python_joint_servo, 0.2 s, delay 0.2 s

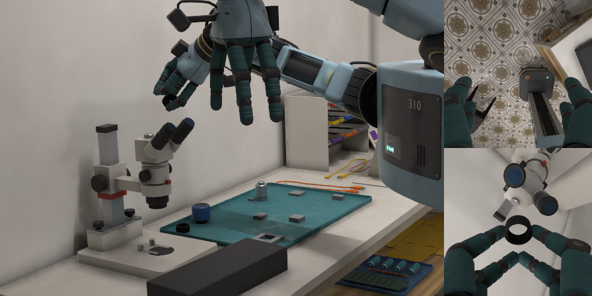R joints 118 61 -88 121 63 -116 -35, 479 -337 377, 52 -57 -64, 33 82 -46, 26, tips 19 -21 130, 19 22 131, -19 6 126, -19 -6 126. L joints 132 34 -102 66 -63 115 -56, 495 238 429, 0 0 -100, 0 -100 0, 112, tips 19 66 131, 19 -66 131, -19 -66 131, -19 66 131. Torso joints 625. Base. Camera 773 1108 567, -27 -94 -20, -96 28 -5
right.servo_j([2.052, 1.064, -1.531, 2.114, 1.098, -2.020, -0.615])
right.gripper.move(0.026)
right.move_thumb(0.019, -0.021, 0.130)
right.move_index(0.019, 0.022, 0.131)
right.move_middle(-0.019, 0.006, 0.126)
right.move_ring(-0.019, -0.006, 0.126)
left.servo_j([2.303, 0.600, -1.778, 1.150, -1.096, 2.007, -0.978])
left.gripper.move(0.112)
left.move_thumb(0.019, 0.066, 0.131)
left.move_index(0.019, -0.066, 0.131)
left.move_middle(-0.019, -0.066, 0.131)
left.move_ring(-0.019, 0.066, 0.131)
torso.move(0.625)
base.move(0.000, 0.000, 0.000)

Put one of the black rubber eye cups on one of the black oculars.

right.servo_j([2.122, 0.976, -1.686, 2.161, 1.160, -1.979, -0.434])
right.gripper.move(0.011)
right.move_thumb(0.019, -0.002, 0.123)
right.move_index(0.017, -0.009, 0.116)
right.move_middle(-0.019, -0.008, 0.118)
right.move_ring(-0.019, 0.008, 0.118)
